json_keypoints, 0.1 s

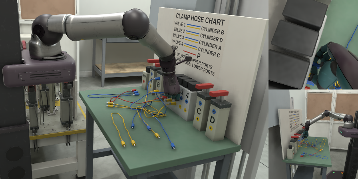R 645 -94 948, 42 47 -78, -18 -80 -57, 0, tips 14 37 105, 18 59 108, 7 45 63, -10 43 56, -22 42 51. Base. Camera -161 -1027 1393, 49 81 -33, 86 -50 7
{"arm": {"points": [595.0, -149.8, 1041.1, 647.0, -85.9, 953.3, 643.4, -101.9, 941.8], "thumb": [13.8, 36.9, 104.9], "index": [18.3, 58.5, 107.9], "middle": [6.7, 45.0, 62.6], "ring": [-9.9, 42.8, 55.9], "little": [-21.9, 42.0, 50.8]}, "base": [0.0, 0.0, 0.000]}

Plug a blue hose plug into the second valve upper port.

{"arm": {"points": [605.5, -149.7, 1044.3, 658.0, -85.7, 956.8, 654.6, -101.7, 945.4], "thumb": [21.4, 59.6, 88.0], "index": [24.4, 32.7, 87.6], "ring": [-10.0, 43.0, 55.9], "little": [-21.5, 42.1, 50.7]}}
